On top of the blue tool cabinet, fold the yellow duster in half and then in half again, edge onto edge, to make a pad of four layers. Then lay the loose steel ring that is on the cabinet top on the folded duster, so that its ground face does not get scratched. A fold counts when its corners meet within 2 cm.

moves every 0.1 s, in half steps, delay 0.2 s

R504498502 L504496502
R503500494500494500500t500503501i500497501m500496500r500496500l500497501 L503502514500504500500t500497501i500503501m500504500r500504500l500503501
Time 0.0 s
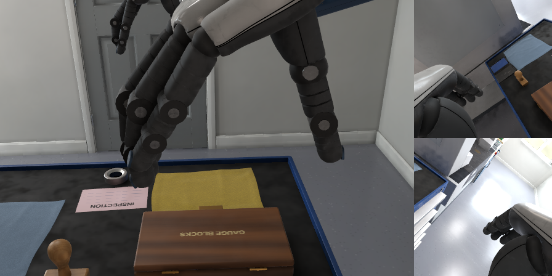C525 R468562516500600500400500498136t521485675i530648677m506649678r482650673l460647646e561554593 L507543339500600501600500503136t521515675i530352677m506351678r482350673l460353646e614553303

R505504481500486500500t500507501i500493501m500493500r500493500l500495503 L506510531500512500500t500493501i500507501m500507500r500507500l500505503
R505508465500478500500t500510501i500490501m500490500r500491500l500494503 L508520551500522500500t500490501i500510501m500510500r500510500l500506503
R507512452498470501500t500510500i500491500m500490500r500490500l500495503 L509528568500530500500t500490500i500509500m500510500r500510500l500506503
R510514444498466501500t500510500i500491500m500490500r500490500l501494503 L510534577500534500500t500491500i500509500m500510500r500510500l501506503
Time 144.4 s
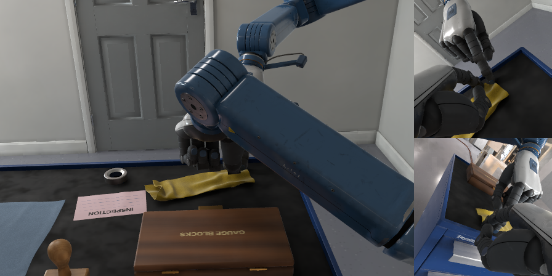C525 R520614474493598481466480408000t546611634i541656672m507557591r486553583l469554577e579556612 L505609426500600502506502400000t547389634i541342671m508443590r486446583l469447577e590586342

L506502490
Li500503502
Ri499497501 Li500504502
hold
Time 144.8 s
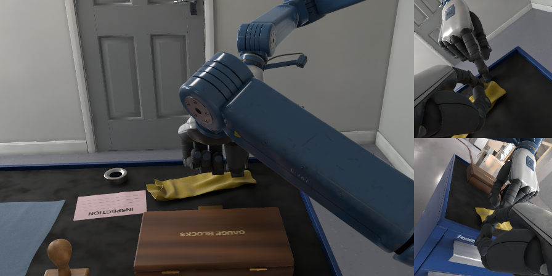C525 R520614474493598481466480408000t546611634i541656672m507557591r486553583l469554577e579556612 L506609424499600503506503400000t547389634i541343672m508443590r486446583l469447577e592586341

L502502496
L502502492i500504501
L503498489
L505492488
L506490487e497500502
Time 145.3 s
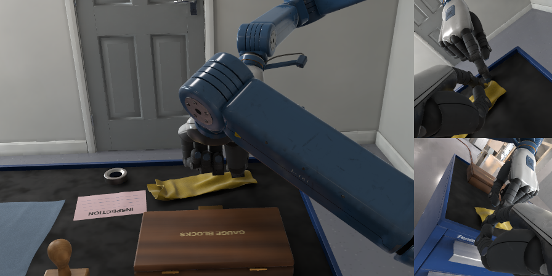C525 R520614474493598481466480408000t546611634i541656672m507557591r486553583l469554577e579556612 L506609423500600503506503400000t547389634i541344672m508443590r486446583l469447577e592586340

L507492484i500501500
Ri500497501 L508498486i500498499
L510502485
L512504484
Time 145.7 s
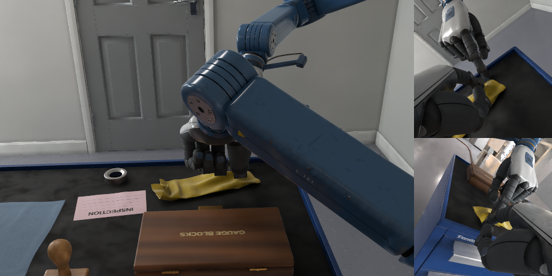C525 R520614474493598481466480408000t546611634i541656672m507557591r486553583l469554577e579556612 L507608420499600502506502400000t547389634i541346673m508443590r486446583l469447577e593586339

L515504482i500499500
L517502481
L518500478
L517500477i500502501
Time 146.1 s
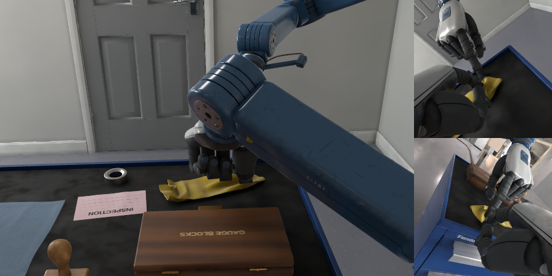C525 R520614474493598481466480408000t546611634i541656672m507557591r486553583l469554577e579556612 L510608417499600502506502400000t547389634i541342672m508443590r486446583l469447577e597586336

L518500478499502498500
L518500478i500502501
L518500478i500503501
Ri499497502 L513500483i500503501
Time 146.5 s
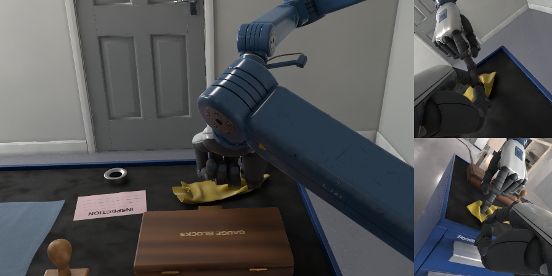C525 R520614474493598481466480408000t546611634i541656672m507557591r486553583l469554577e579556612 L514608412500600502506502400000t547389634i541342672m508443590r486446583l469447577e601585332

hold
L503500498i500504501
Ri500496502
Ri500497501
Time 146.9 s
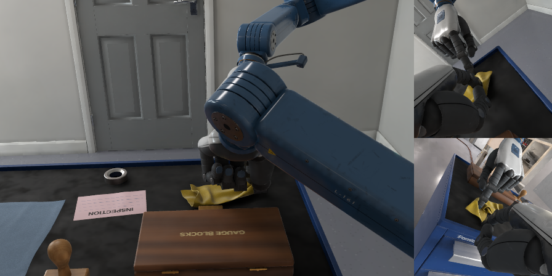C525 R520614474494598482466481408000t546611634i541657672m507557591r486553583l469554577e579556612 L515608410500600502506502400000t547389634i541343672m508443590r486446583l469447577e603585330

Ri500496501 L502500499i500502501
hold
R500500500 L500492500
R498490501i499495502 L498476501
R495480503 L495462503i500500501
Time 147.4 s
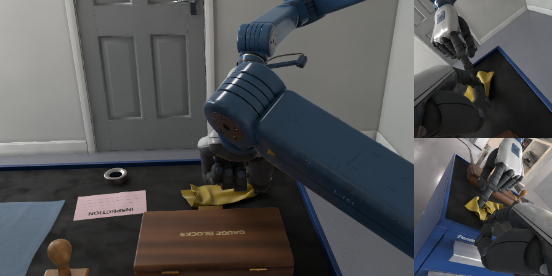C525 R520614474494598482466481408000t546611634i541657672m507557591r486553583l469554577e579556612 L515608410500600502506502400000t547389634i541345673m508443590r486446583l469447577e602585330

R492472502 L489456501i500498500
R489466501i500501499e484480495 L482456496i500498499
R487464501i501503499e483480494 L468456488
R482462501i501503499e483480494 L460456482
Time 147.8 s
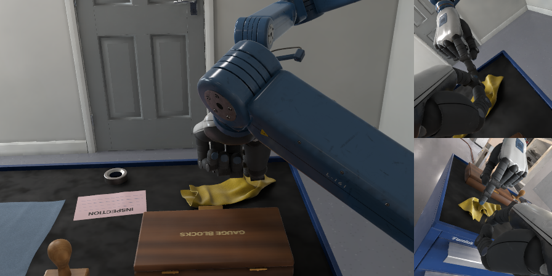C525 R518609474494598483465482408000t546611634i540652674m507557591r486553583l469554577e577553612 L512600409500600502505502400000t547389634i541344673m508443590r486446583l469447577e597581331

R479462500i500502499 L457458481
R482464501 L463462484
R489474501 L475472489
R494484501 L487482494
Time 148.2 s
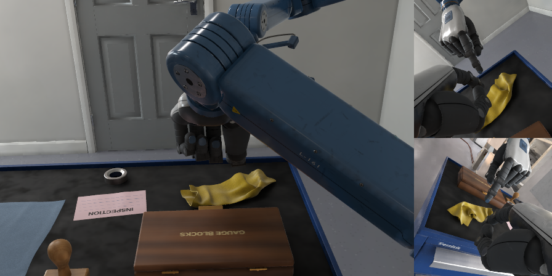C525 R513602474494598484465483408000t546611634i541656672m507557591r486553583l469554577e574549611 L503591406500600502505502400000t547389634i541344672m508443590r486446583l469447577e590576333

hold
hold
hold
hold
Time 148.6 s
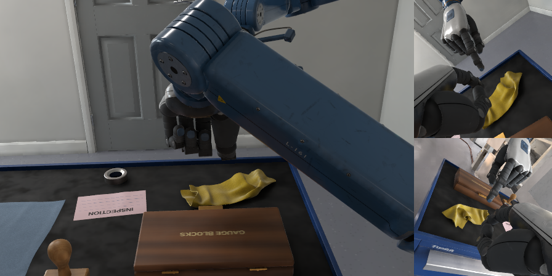C525 R512600474494598484465483408000t546611634i541656672m507557591r486553583l469554577e573548611 L501589405500600502505502400000t547389634i541344672m508443590r486446583l469447577e588575333

hold
hold
hold
R504498502
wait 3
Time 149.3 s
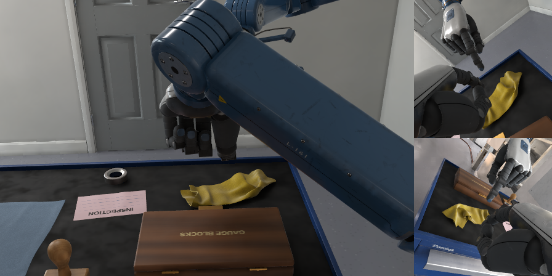C525 R512600475494598484465483408000t546611634i541656672m507557591r486553583l469554577e574548611 L501589405500600502505502400000t547389634i541344672m508443590r486446583l469447577e588575333

R518508495 L513506523496500500500
R533516488 L525516543491500500500
R541520488 L533522557488500500500
R543520487 L534520559487500501500
R537522488 L530524552488500500500
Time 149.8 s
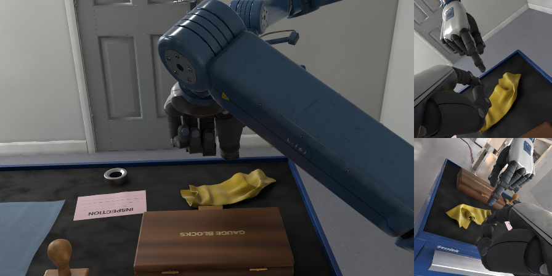C525 R516602473494598484465483408000t546611634i541656672m507557591r486553583l469554577e575550611 L504592410500600497506497400000t547389634i541344672m508443590r486446583l469447577e587577335

R528520489 L523526537493500499500
R518518492 L516528521497500499500
R514518492 L509528508
R509518492 L506526503
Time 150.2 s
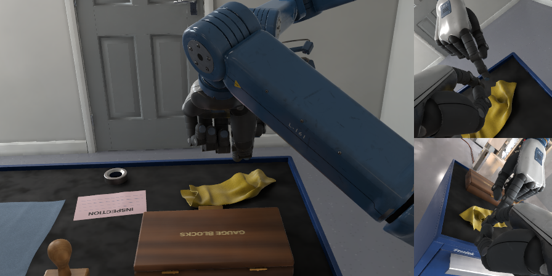C525 R523607471494598484465483408000t546611634i541656672m507557591r486553583l469554577e576554611 L510598420501599489506489401000t547389634i541344672m508443590r486446583l469447577e587579338

R508516493 L507524501
L504514500
R503500501
R503498501
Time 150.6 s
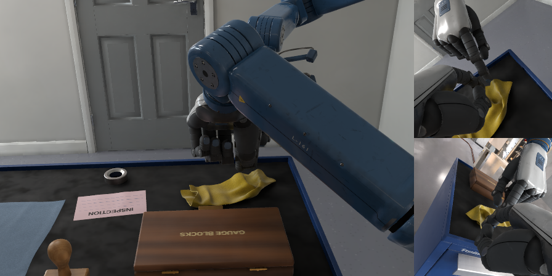C525 R524611469494598484465483408000t546611634i541656672m507557591r486553583l469554577e577556610 L511604420501599489506489401000t547389634i541344672m508443590r486446583l469447577e589581338

hold
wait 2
R502506499 L503500494
R501512497 L503502489
R502514496 L502506492
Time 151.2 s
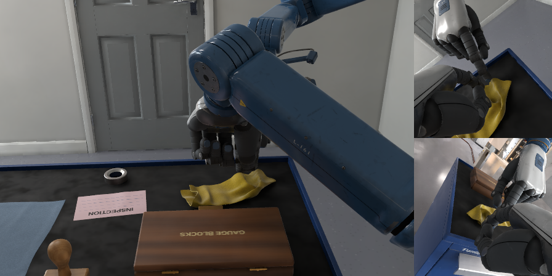C525 R524611469494598484465482408000t546611634i541656672m507557591r486553583l469554577e577556610 L511604420501599490506489401000t547389634i541344672m508443590r486446583l469447577e589581338

R502510499 L502508496
R503506501 L502508499
R503506501 L503506501
Ri500498501 L508504498
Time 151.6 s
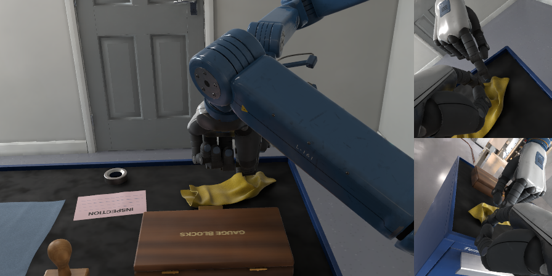C525 R524614469494598483466482408000t546611634i541657672m507557591r486553583l469554577e577557609 L511605419501599490506490401000t547389634i541344672m508443590r486446583l469447577e590582337

L513502495
L515502494
Ri500497502 L515502494i500502501
L510502494
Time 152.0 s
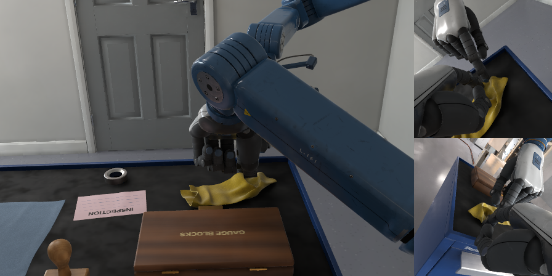C525 R524614469494598482466481408000t546611634i541658672m507557591r486553583l469554577e577557610 L512606418501600490506490401000t547389634i541343672m508443590r486446583l469447577e592582336

Ri500496501 L505500497
R501504502i501498501 Li501503501
Ri500497501 Li501503501
Ri500496501 Li500503501
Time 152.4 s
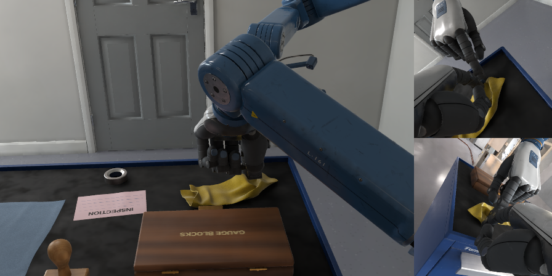C525 R524614469494598482466481408000t546611634i541657672m507557591r486553583l469554577e577557610 L514606417501600491506490401000t547389634i541342672m508443590r486446583l469447577e593582335

Ri500497501 L502494499i500503501
Ri499495502 L502486499i500503501
L493480495
L484474493i500499500
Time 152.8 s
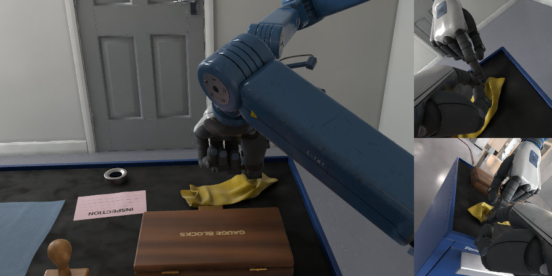C525 R524614469494598482466481408000t546611634i542658672m507557591r486553583l469554577e577557610 L514605417501600490506490401000t547389634i541345673m508443590r486446583l469447577e593582335

Ri499495502 L477476492
Ri499494502 L477478492
L485486495
hold
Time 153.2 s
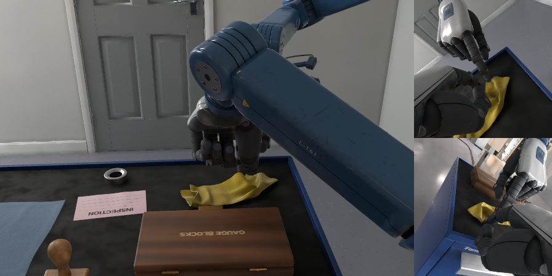C525 R524614469494598482466481408000t546611634i541657672m507557591r486553583l469554577e577557610 L510601416501599490506490401000t547389634i541344673m508443590r486446583l469447577e589579336

Ri499494502
hold
hold
R499502503
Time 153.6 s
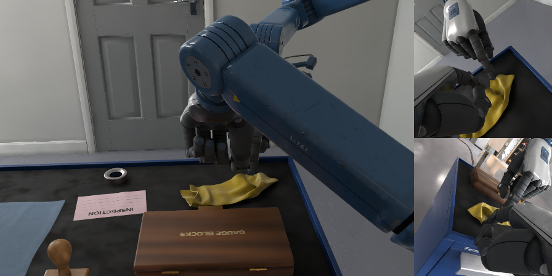C525 R524614469494598482466481408000t546611634i541656672m507557591r486553583l469554577e577557610 L508600415501599490506490401000t547389634i541344673m508443590r486446583l469447577e588579336

R496502505
R491502505
R491504505
hold
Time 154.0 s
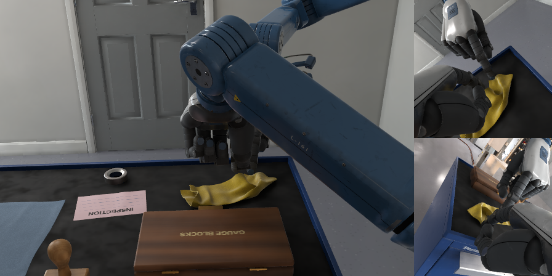C525 R523614469494598482466481408000t546611634i541655673m507557591r486553583l469554577e577557610 L508600415501599490506490401000t547389634i541344673m508443590r486446583l469447577e588579336

hold
hold
R501496502i498497501 L484496493
R503490501 L468496484
R501488493 L459496480
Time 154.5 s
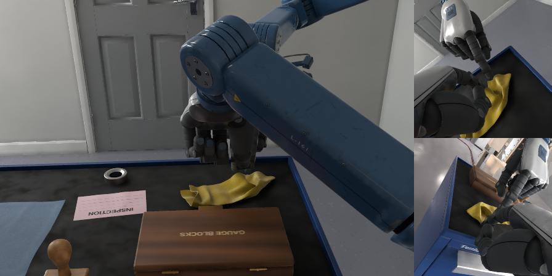C525 R522614469494598482466481408000t546611634i541655673m507557591r486553583l469554577e577557610 L508600415501599490506489401000t547389634i541344673m508443590r486446583l469447577e587578336

R498490485i500499500 L461498481
R497494483i501502499 L469504486
R500500484i501504499 L479512491
R501506490 L488516495
